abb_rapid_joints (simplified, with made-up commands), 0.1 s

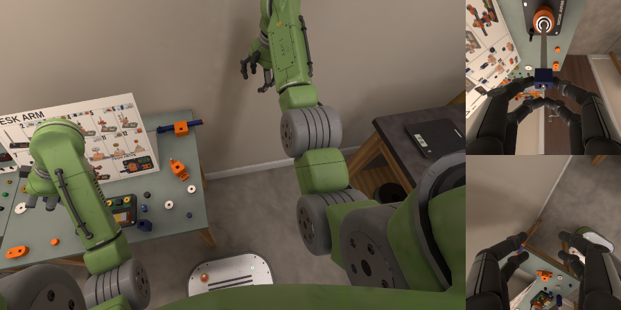R joints 3 26 62 27 136 135 -83, 653 -201 260, 14 9 -99, -84 -52 -16, 49, tips 19 -33 146, 18 32 147, -18 33 147, -18 -34 147. L joints 13 -28 62 93 81 143 90, 381 427 232, -2 64 -76, -100 -1 1, 22, tips 19 19 146, 18 -19 146, -18 -5 142, -18 7 142. Torso joints 756. Base. Camera 99 -12 785, 48 -9 -87, -19 -98 0
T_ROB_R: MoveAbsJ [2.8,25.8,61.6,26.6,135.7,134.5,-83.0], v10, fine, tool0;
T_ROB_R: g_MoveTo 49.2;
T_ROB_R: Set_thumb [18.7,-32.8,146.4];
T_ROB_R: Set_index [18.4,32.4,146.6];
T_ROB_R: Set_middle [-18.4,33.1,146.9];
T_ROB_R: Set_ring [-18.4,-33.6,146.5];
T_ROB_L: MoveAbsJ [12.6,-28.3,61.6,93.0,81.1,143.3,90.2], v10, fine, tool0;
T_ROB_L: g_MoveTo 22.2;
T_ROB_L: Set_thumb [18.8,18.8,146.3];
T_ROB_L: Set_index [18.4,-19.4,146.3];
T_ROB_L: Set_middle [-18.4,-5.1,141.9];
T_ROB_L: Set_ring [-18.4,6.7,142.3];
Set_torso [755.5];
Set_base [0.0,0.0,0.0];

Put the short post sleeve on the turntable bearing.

T_ROB_R: g_MoveTo 49.8;
T_ROB_R: Set_index [18.4,33.1,146.5];
T_ROB_R: Set_middle [-18.4,33.4,146.3];
T_ROB_R: Set_ring [-18.4,-33.3,146.5];
T_ROB_L: MoveAbsJ [12.7,-27.7,58.8,94.0,83.0,141.3,92.6], v150, fine, tool0;
T_ROB_L: g_MoveTo 7.2;
T_ROB_L: Set_thumb [18.8,3.8,140.3];
T_ROB_L: Set_index [18.4,1.6,138.2];
T_ROB_L: Set_middle [-18.4,2.1,138.8];
T_ROB_L: Set_ring [-18.4,-1.2,138.4];
Set_base [-0.1,0.0,0.0];
